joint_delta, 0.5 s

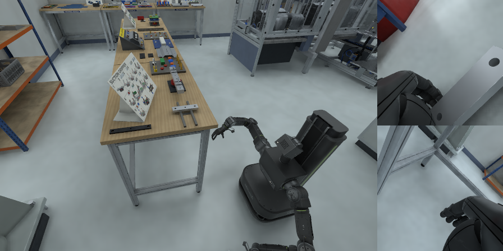R joints -65 71 91 126 87 -80 17, 360 -441 429, 0 0 -100, 100 0 0, 81, tips 13 -10 103, 18 89 104, 3 89 105, -11 90 102, -24 88 86. L joints 17 62 -53 90 15 -46 83, 459 424 21, 0 0 -100, -86 -51 0, 35, tips 13 -16 105, 17 -64 105, 3 -64 106, -11 -64 102, -23 -60 92. Torso joints 48. Base. Camera 908 569 1595, -19 -71 -67, -97 23 2

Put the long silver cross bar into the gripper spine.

R500499500500500501500500 L502523507534518482495485t499485497i501508499m500506499r501503499l500500500 B500500500
